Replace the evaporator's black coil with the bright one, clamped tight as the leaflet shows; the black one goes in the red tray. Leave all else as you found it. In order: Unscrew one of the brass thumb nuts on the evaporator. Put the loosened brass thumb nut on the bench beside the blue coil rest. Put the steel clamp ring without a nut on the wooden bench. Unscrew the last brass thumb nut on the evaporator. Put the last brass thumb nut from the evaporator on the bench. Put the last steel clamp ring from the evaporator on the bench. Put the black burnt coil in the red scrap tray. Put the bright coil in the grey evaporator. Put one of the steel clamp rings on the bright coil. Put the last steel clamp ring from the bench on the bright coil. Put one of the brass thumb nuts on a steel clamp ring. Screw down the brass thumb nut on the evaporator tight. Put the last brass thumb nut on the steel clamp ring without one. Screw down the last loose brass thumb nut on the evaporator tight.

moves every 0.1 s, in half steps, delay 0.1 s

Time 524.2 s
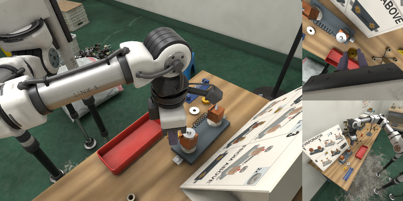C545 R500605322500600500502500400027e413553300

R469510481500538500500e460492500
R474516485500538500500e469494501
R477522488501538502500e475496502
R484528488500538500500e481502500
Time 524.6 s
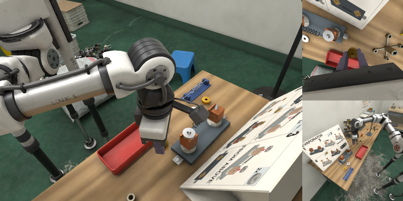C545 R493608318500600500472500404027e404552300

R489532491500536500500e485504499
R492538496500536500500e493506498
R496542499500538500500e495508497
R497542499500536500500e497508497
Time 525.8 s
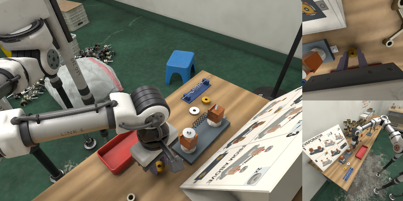C545 R490630317500600500428500431027e403558298

hold
hold
R500500500
hold
hold
hold
R500500500500500500521
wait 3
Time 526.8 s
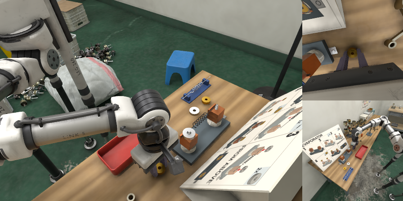C545 R490631317500600500428500431027e404559298

hold
hold
hold
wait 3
R500488500
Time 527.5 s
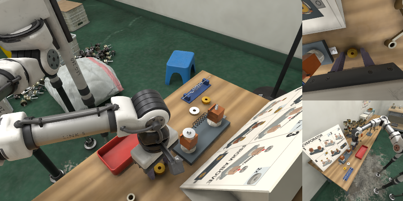C545 R490631317500600500428500431048e404559298

R500472500499502498500
R499448498497506497500
R501430497492510494500e487458512
R504418499489516493500e487464511
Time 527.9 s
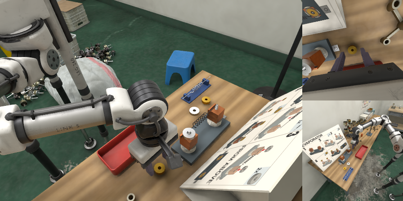C545 R490624316501600498426500433048e402556298

R509416501487520492500e496478508
R522430510484522490500e514486504
R538448520484522490500e538498501
R556470532484520490500e561496501
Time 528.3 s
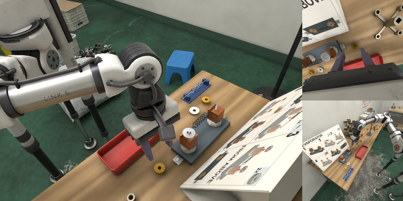C545 R493608317507599487417499444048e402550300

R570488541484520490500e580490508
R573498544484518490500e588504508
R563502541487516492500e580514508
R547502529491512492500
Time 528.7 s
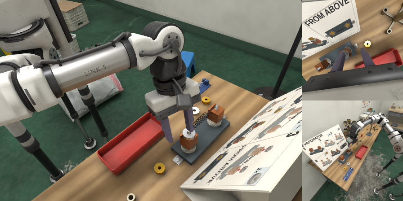C545 R507606326511596475410499456048e417550301

R531500519494510495500
R516500510
hold
hold
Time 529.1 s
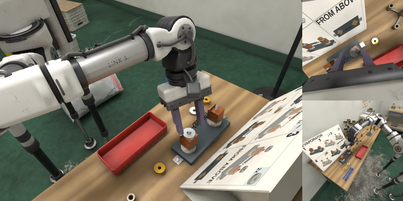C545 R513606329512595471408500462048e427551303

R500500500
hold
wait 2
R500514500
R499526503
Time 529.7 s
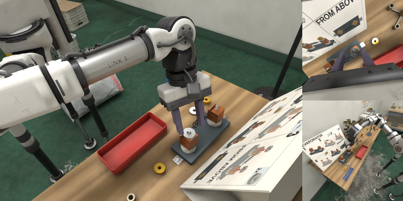C545 R513607329512595471408500461048e427551303

R499534503
R501528502
R500518500
hold
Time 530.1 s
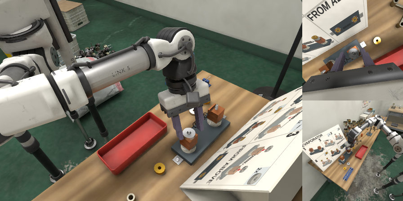C545 R513612329512595471408500461048e427554302

hold
R500498500499500498470
hold
R500500500500500500500
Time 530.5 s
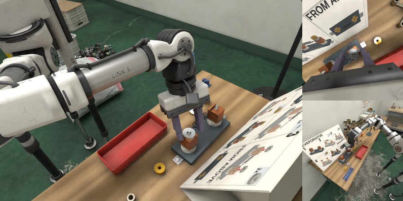C545 R513612329513595471408501461048e427554302

hold
hold
hold
hold
hold
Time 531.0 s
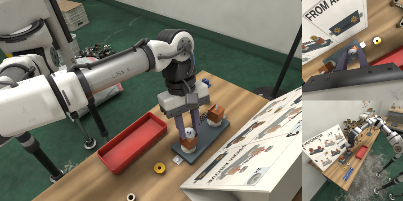C545 R513612329512595471408500462030e427554302

R503486501
R503470501
R502458508e498476507
R500458519
R498472540
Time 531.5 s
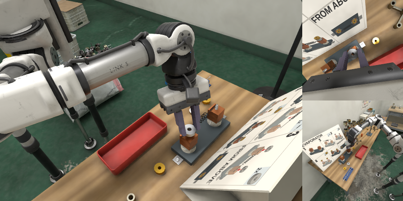C545 R513606330513595471408500461030e427550304

R495492563
R495504583
R494512592e547488521
R494532580e546496519
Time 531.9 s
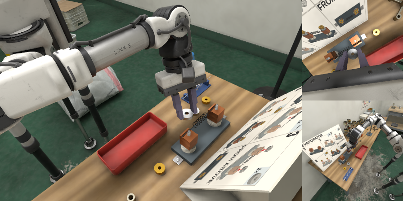C545 R512605341513595471408500462030e432549306

R497554558e539514511
R499578530e530532501
R500590513e522542495
R499584503e515540493
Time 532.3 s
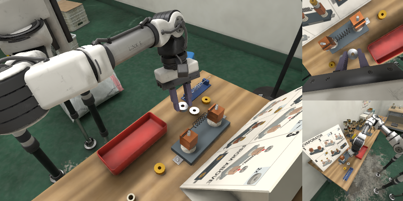C545 R511615354512595471408500462030e440551308

R501568502e511532494
R500548500
R500530500
R500514500
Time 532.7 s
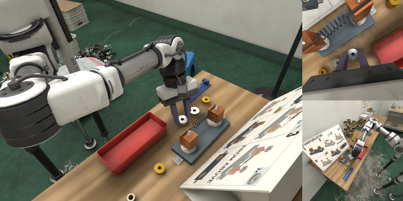C545 R511630354513595471408500461030e443558307

R500504500
hold
hold
R500500500
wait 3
R500500500500500500518
hold
hold
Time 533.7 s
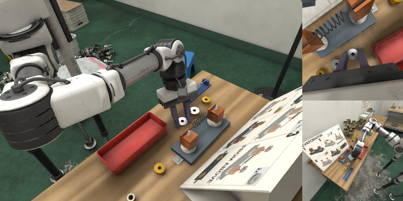C545 R511631354513595471408500461030e443559307

hold
hold
hold
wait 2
R500486500
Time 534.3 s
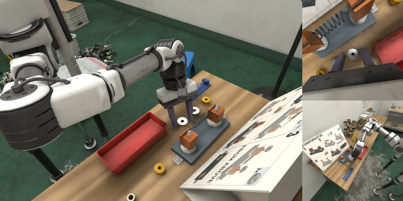C545 R511631354513595471408500461048e443559307

R500472500500500500486
R499470498500498500500
R499476498499492503500
R502480499497484505500
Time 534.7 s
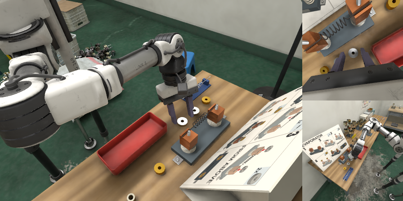C545 R511626354513595471409500459048e442557307

R504480499495476506500
R502480499494470506500e494484502
R501480497494466508500e495482504
R501480497494464508500e492484502
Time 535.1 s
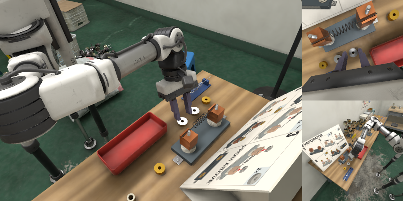C545 R512622354514594470419494442034e441554308

R503480497494464508500
R503480497494464508500
R503480497494464508500
R503480497494464508500
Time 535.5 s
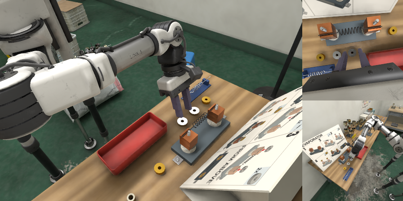C545 R512618353516594470435488425034e440552308

R501480497492464509500
R503480497492464509500e494486502
R503482497494464508500e492486502
R505484494494464508500
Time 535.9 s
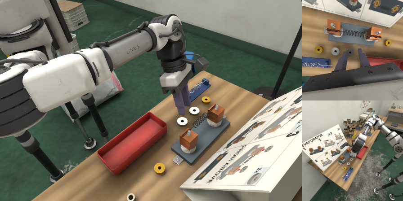C545 R513614353518594470457480412034e439550308

R505486494494464508500
R506486494494466508500
R506486494494466508500
R508488491494464508500
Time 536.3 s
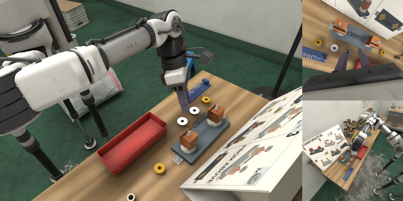C545 R514611352519594471482475405034e437550307

R508490491492464509500e493494498
R508492491492464509500e496494499
R508492491494464508500e494494500
R510494491494464508500e495502497
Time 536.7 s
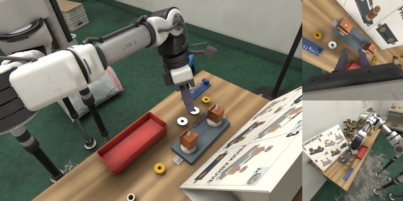C545 R515609350521594472509470405034e436549307

R511496488494464508500e497504499
R511498488494466508500
R511498488494466508500
R512498486494464508500
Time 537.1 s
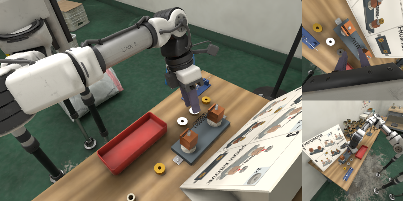C545 R518608348522594474534468412034e435550306

R512500486494464508500
R510502486494468506500
R511502488494472506500
R510502491495478506500e500498500
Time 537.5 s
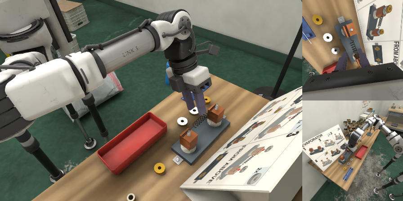C545 R520608345523594475557467424034e435551306

R506502494497486503500
R501500497498492501500
hold
hold
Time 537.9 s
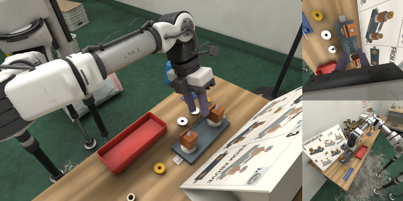C545 R521608344523594476564467431034e434551305

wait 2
R501516496501500502503
R502530493
R505536490
R506532492
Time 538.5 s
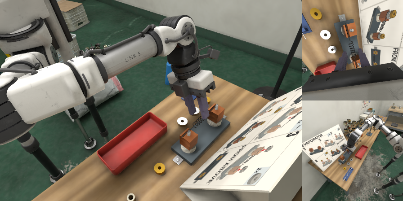C545 R521611343522595476564467431034e435553305

R503520495500500500503
R499508498500500500495
R500500500
R500498500500500500472
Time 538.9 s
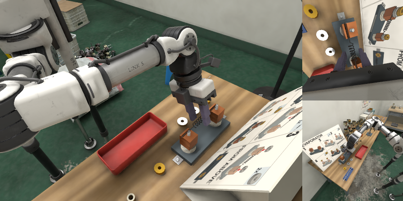C545 R522616342522595476565468431038e435556304

hold
hold
hold
hold
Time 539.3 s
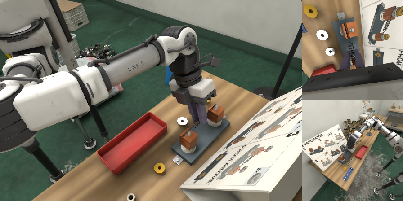C545 R522615342522595476565468431015e435556304

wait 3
R499486503
R493470504e493480504
R478460505e479474500
R459462504503500501500e467478496
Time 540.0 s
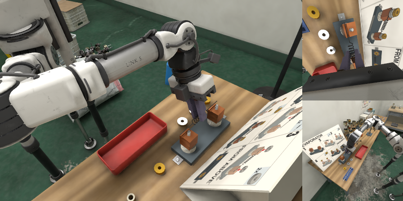C545 R521612342522595476565467431015e435554305

R434478498503500503500e445490486
R415492491504500505500e424498480
R400500488506500505500e407504479
R393502488506500506500e400506482
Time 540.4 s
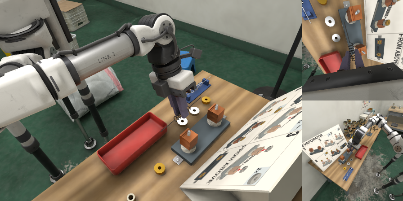C545 R506607342520595478565470430015e424551302

R391506486506500506500e397512487
R393512488506500506500e396520491
R400520490506500506500e402526495
R413528492504500507500e416526499
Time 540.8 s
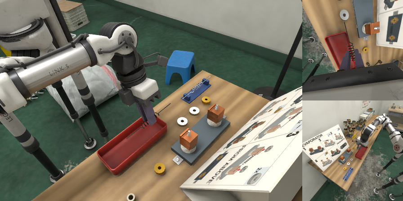C545 R484609339517597483566476429015e402553299

R437526495504500505500e438520503
R461520498503500503500
R481510500
R493504498
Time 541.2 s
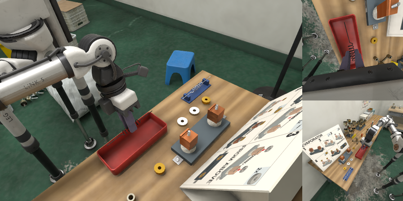C545 R473614339514598485567479429015e388558299

hold
hold
hold
R500512500503500501500
R500526500504500505500
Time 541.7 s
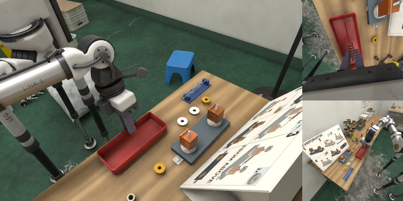C545 R472614338514598485567479429015e387558299

R502542499507500508500
R502554499509502510500
R500556500511502507500
R498550501509502508500e509522495
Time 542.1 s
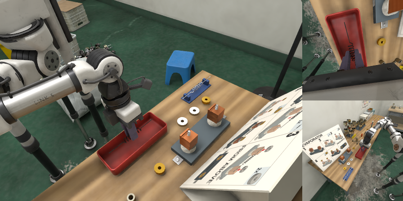C545 R473623338508599491567487427015e390563298

R501536502
R501524502
R498512501
hold
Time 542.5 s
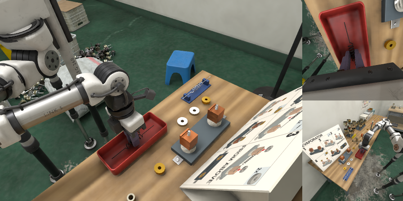C545 R472630339506600493567491427015e391567297

hold
hold
R500500500500500500515
R500500500500500500511
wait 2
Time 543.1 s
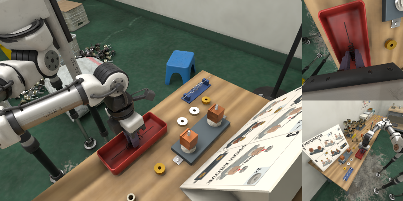C545 R472630338506600493567491426023e391567297

hold
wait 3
R500484500
R503464501500500500509
R506440506
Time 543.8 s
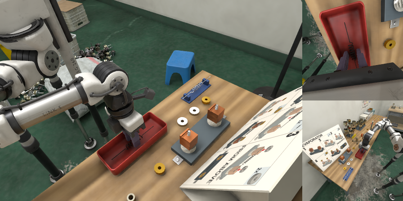C545 R472627338506600493567491426026e391566297

R513426515e518460505
R531422530497500497500e542450506
R549426547494500495500e571444507
R562440562494498494500e593448510
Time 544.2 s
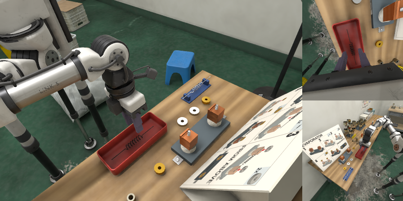C545 R477614343507599492567489427035e395559298

R569454571494498494500e604450517
R574476575494500494500e613458525
R577492578494500494500e626488525
R578502580494500494500e631510528
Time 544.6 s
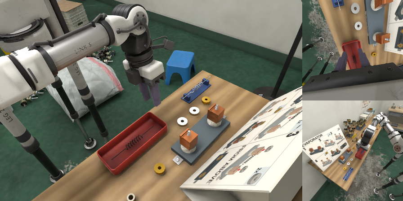C545 R491605357512598487567482428035e416548302

R578506580494500494500
R578510580494500494500
R578512580494500494500
R577524576496500493500e598494563
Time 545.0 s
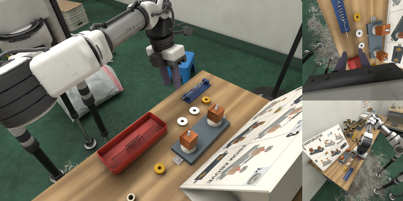C545 R508607374515597482566476429035e442549310

R574536573496500493500
R564546564494500494500
R553550555494498494500
R537544537496498495500
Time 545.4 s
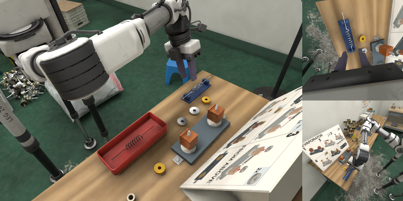C545 R523616390520595477565470430035e465551326

R524532522499500496500
R511518509
R505506503499500498500
R500500500
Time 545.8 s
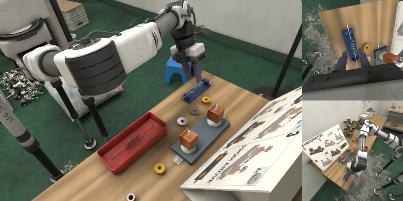C545 R526620392521595477564468430035e469553329

hold
hold
hold
R501510497500500500503e497496499
R505518494
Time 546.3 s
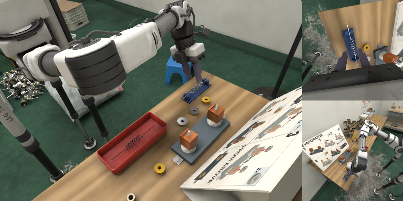C545 R526620392522595476564468430035e469553329

R508528491
R510530491500498500495
R508528491
R505522494
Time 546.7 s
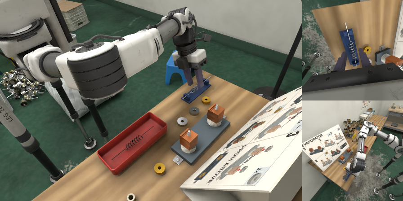C545 R528626391522595476565468431038e469555329

R503512497
hold
hold
R500500500500500500477
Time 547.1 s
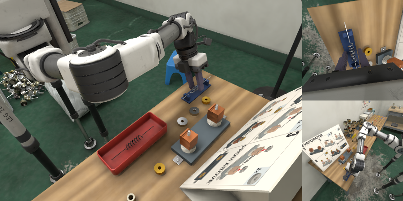C545 R528628390522595477565468431033e470556328

hold
hold
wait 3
R500486500
R499470498
